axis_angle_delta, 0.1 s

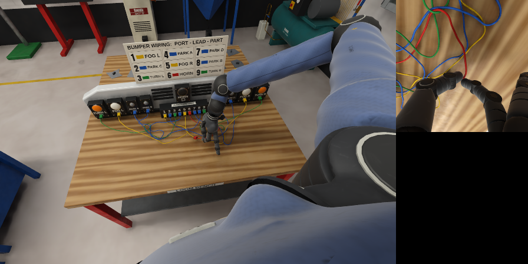R 606 -379 934, 11 14 -98, -99 10 -10, 53, tips 0 -9 175, 15 125 157, -15 8 176. Base. Head -30 53. Camera 121 -47 1753, 52 -30 -80, -51 -86 0

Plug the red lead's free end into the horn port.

position: -1.8 0.4 -0.9; rotation: 0.02 0.01 1.00 4.6; gripper: 5.1; thumb: 0.0 0.2 -0.1; index: 0.0 0.1 -0.1; middle: 0.0 -0.2 -0.1
base: 0.0 0.0 0.0
